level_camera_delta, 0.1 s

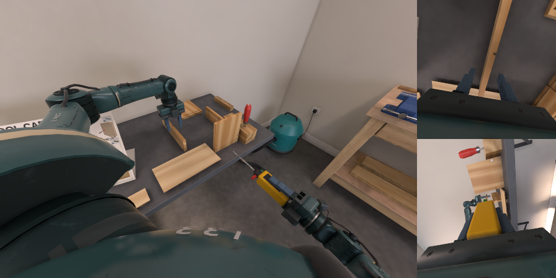R 207 445 254, -59 0 81, 0 100 0, 42. L -166 447 568, -1 100 0, 81 1 58, 50. Base. Head 34 43. Camera 549, 0 68 73, 100 0 0

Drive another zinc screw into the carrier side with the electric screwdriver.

R484527514500502501490 L500522502500501500500 B500500500
